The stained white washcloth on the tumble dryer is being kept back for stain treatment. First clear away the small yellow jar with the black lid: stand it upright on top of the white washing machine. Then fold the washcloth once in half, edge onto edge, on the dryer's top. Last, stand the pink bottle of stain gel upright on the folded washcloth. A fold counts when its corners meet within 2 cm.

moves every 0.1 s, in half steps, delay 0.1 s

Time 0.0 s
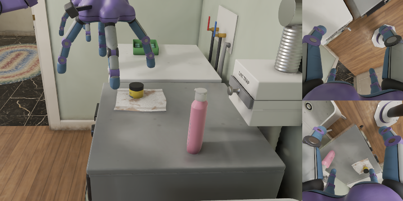C527 R474562416500600500474500597195t500390679i609500679m500609679r391500679 L429581576500600500526500403195t500610679i610500679m500390679r390500679

hold
Ri503500499r497500499
Ri513500494r487500494
Ri523500489r477500489
Ri526500486r474500486
Ri522500486r478500486
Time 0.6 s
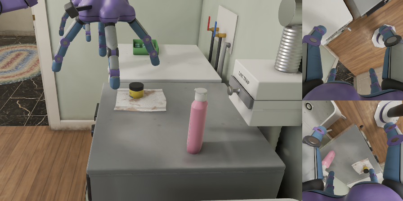C527 R474562416500600500474500597195t500390679i635500667m500609679r365500667 L429581576500600500526500403195t500610679i610500679m500390679r390500679

Ri515500489r485500489
hold
Ri504500496r496500496
Rt500501500m500499500
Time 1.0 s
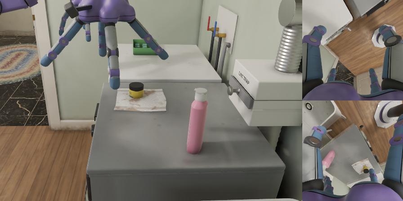C527 R474562416500600500474500597195t500390679i644500659m500609679r356500659 L429581576500600500526500403195t500610679i610500679m500390679r390500679

R509510513509500500500t500512500m500488500 L494502515501498502500
R525526532524498498500 L484504536503494501500
R537538541533496498500t500510500m500489500 L472506557504492503500
R540540544537496496500t500506499m500490499 L466508567504490503500
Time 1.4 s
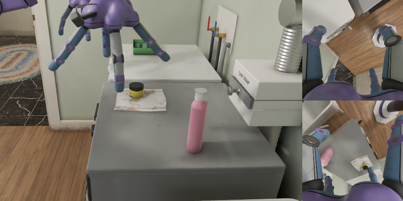C527 R480567423501599517472484595173t500403679i641500662m500596679r359500662 L424582584499600502530502405195t500610679i610500679m500390679r390500679

R540540544537498493500t500505500m500489500 L463508570504490503500
R539536542539500492500t500506500m500489500 L460508572505488504500
R536530540538500490500t500507500m500488500 L462506567505490504500
R532524542538500490500t500508500m500489500 L466504558504492503500
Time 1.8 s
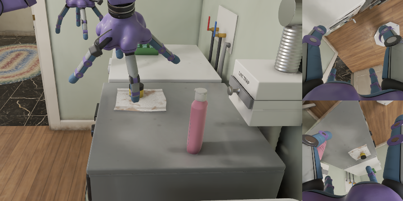C527 R487573432504592540470463588154t500410679i641500662m500584679r359500662 L417583597496600504537506407195t500610679i610500679m500390679r390500679

R527520540537500489500t500508500m500489500 L476502539504494503500
R522518540536498487500t500508500m500488500
R515518540536498487500t500508500m500488500
R513522536535498485500t500508500m500488500
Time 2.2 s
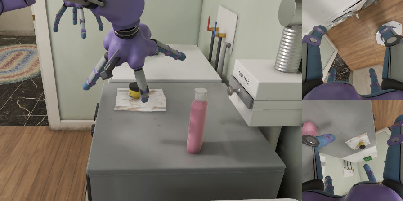C527 R491577441510578562465445576129t500420679i641500662m500570679r359500662 L414584602495600506539507408195t500610679i610500679m500390679r390500679

R509528534537498484500t500508500m500488500 L500500500
R507534530536498482500t500508500m500488500
R507536528533500482500t500511500m500488500 L500500500
R507536526532502480500t500512500m500495500
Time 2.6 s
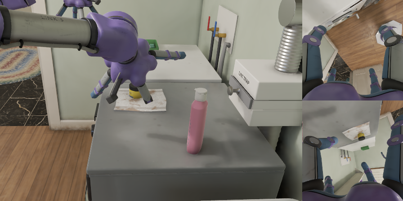C527 R493583448517558579457432559105t500431679i641500662m500556679r359500662 L414584602495600506539507408195t500610679i610500679m500390679r390500679

R509538520530506479500t500512500m500495500
R514538513527512478500t500512500
R519534510524518478500t500503499m500494498
R523532508521522477500t500512497i502500498m500480494r498500498
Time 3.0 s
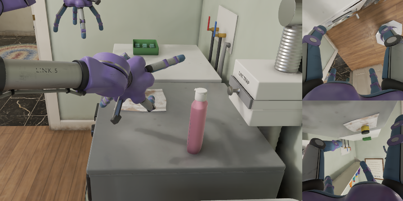C527 R496590451531538587450429549086t500445679i641500662m500550679r359500662 L414584602495600506539507408195t500610679i610500679m500390679r390500679

R525526509520524478500t500504499i505500496m500494499r495500496
R525520509515526478500t500513497i502500498m500487496r498500498
R524512510511528478500t500499502i505500496m500512503r495500496
R521508513509530479500i505500496m500511503r495500496
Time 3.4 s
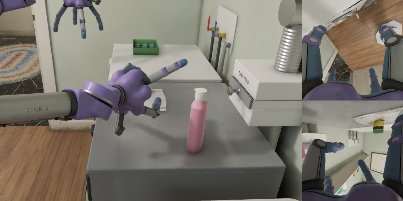C527 R502593453552521583447432550064t500455677i641500662m500539676r359500662 L414584602495600506539507408195t500610679i610500679m500390679r390500679

R518504515505530481500i505500496r495500496
R514500517502530483500i503500497r497500497
R510496518499530487500t500499500
R506496519497528490500i502500498r498500498
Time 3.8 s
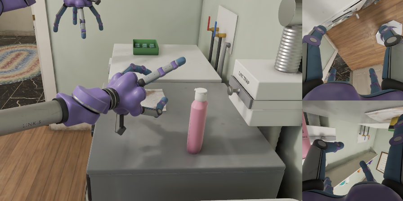C527 R506593456570511570450437560081t500450679i643500660m500550679r357500660 L414584602495600506539507408195t500610679i610500679m500390679r390500679

R502494524493528495500i504500496
R499492530490528499500
R490490540485526502500
R480488550482524508500
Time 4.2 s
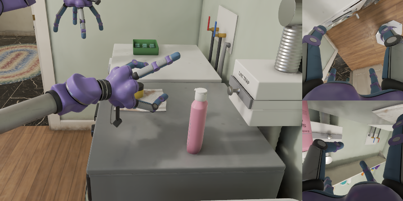C527 R505592463584516552464444575081t500449679i643500660m500550679r356500659 L414584602495600506539507408195t500610679i610500679m500390679r390500679

R468486559476520515500
R461484565472512520500
R457486567472504524500i503500497
R456492565474500528500
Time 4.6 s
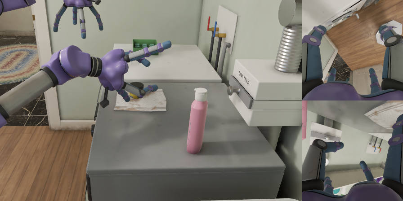C527 R498590474584534542476454585082t500449679i643500660m500550679r356500659 L414584602495600506539508408195t500610679i610500679m500390679r390500679

R465502560477496529500i504500496
R477516554478494530500
R489528547478494530500i503500497
R496534546478494530500
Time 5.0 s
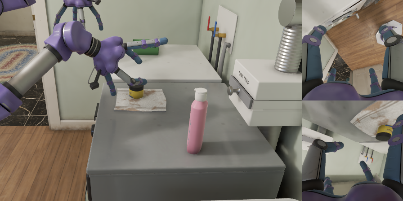C527 R492593486573558537482464592082t500449679i643500661m500550679r356500659 L414584602495600506539508408195t500610679i610500679m500390679r390500679

R498538547478492530500
R501538547478490530500i503500497
R501536547477488529500
R498532547476486527500i503500497
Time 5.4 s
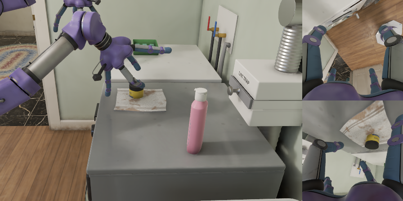C527 R491603497553579530480477595082t500449679i641500662m500550679r356500659 L414584602495600506539508408195t500610679i610500679m500390679r390500679

R496528546478486526500i503500497
R494524547478486526500i503500497
R493518545477486524500i503500497
R489510543476484522500i506500494
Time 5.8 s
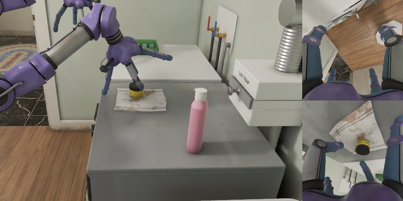C527 R489608506537590522474488596082t500449679i639500664m500550679r356500659 L414584602495600506539508408195t500610679i610500679m500390679r390500679

R489504538476484522500
R488498536476484522500
R493496524481488515500
R495496512490494508500
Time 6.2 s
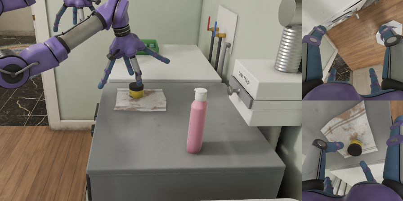C527 R486608513522597509464499593082t500449679i640500663m500550679r356500659 L414584602495600506539507408195t500610679i610500679m500390679r390500679

hold
hold
hold
R506520503501492497500t500501500m500499500r498500498
R512540509501484497500t500505499i505500496m500492498r499500499
